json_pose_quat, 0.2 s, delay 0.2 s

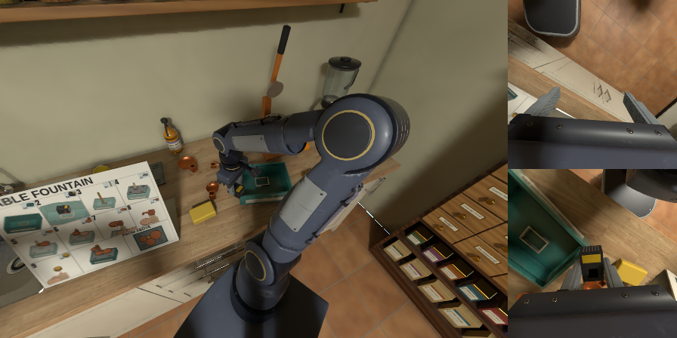R 290 -326 124, 0 1 -100, -9 100 1, 36. L 392 398 213, 0 0 -100, 0 100 0, 110. Base. Head -54 48. Camera 18 -64 639, 39 -54 -74, -81 -59 0
{"right": {"position": [0.290, -0.326, 0.124], "rotation": [0.000, -0.046, 0.999, 0.003], "gripper": 0.036}, "left": {"position": [0.392, 0.398, 0.213], "rotation": [0.001, 0.000, -1.000, 0.000], "gripper": 0.110}, "base": [0.000, 0.000, 0.000], "head": [-0.942, 0.837]}

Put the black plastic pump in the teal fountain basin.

{"right": {"position": [0.283, -0.394, 0.125], "rotation": [-0.001, -0.194, 0.981, 0.000], "gripper": 0.000}, "base": [0.000, 0.000, 0.001]}
